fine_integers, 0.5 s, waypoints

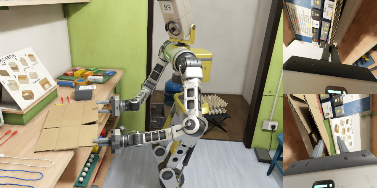R 518 46 80, 100 1 -1, 1 0 100, 44. L 524 314 16, 100 2 0, 0 -2 -100, 8. Base. Camera 430 1300 675, -12 -92 -38, -99 12 1
51795,4629,7988,12088,12213,12112,4442,52409,31416,1622,-12244,11871,-12119,771,0,0,0

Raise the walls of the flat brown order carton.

52285,3437,7995,12139,12988,12454,4381,52306,31309,1546,-12037,12106,-12078,42,-8,3,-1
